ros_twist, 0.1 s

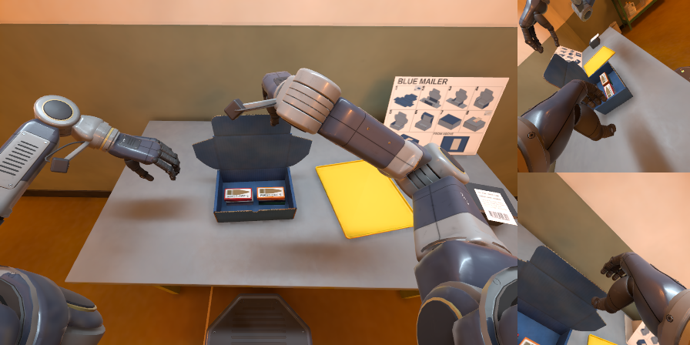R 539 -29 346, 41 2 -91, 90 16 41, 52, tips 15 13 124, 21 80 125, 4 81 126, -13 81 122, -28 83 109. L 438 269 203, 0 -14 -99, -2 99 -14, 51, tips 15 -14 124, 21 -80 125, 4 -81 125, -12 -81 122, -28 -83 109. Base. Head 0 53. Camera 108 1 655, 60 0 -80, 0 -100 0

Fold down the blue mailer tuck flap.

right_twist: {linear: {x: 0.081, y: 0.005, z: 0.033}, angular: {x: -0.01, y: -0.02, z: 0.01}}
right_gripper: {position: 0.052}
right_thumb: {thumb_x: 0.000, thumb_y: 0.000, thumb_z: 0.000}
right_index: {index_x: 0.000, index_y: 0.000, index_z: 0.000}
right_middle: {middle_x: 0.000, middle_y: 0.000, middle_z: 0.000}
right_ring: {ring_x: 0.000, ring_y: 0.000, ring_z: 0.000}
right_little: {little_x: 0.000, little_y: 0.000, little_z: 0.000}
left_twist: {linear: {x: 0.000, y: 0.000, z: 0.000}, angular: {x: 0.00, y: 0.00, z: 0.00}}
left_gripper: {position: 0.052}
left_thumb: {thumb_x: 0.000, thumb_y: 0.000, thumb_z: 0.000}
left_index: {index_x: 0.000, index_y: 0.000, index_z: 0.000}
left_middle: {middle_x: 0.000, middle_y: 0.000, middle_z: 0.000}
left_ring: {ring_x: 0.000, ring_y: 0.000, ring_z: 0.000}
left_little: {little_x: 0.000, little_y: 0.000, little_z: 0.000}
cmd_vel: {linear: {x: 0.000, y: 0.000}, angular: {z: 0.00}}
head: {pan: 0.00, tilt: 0.00}
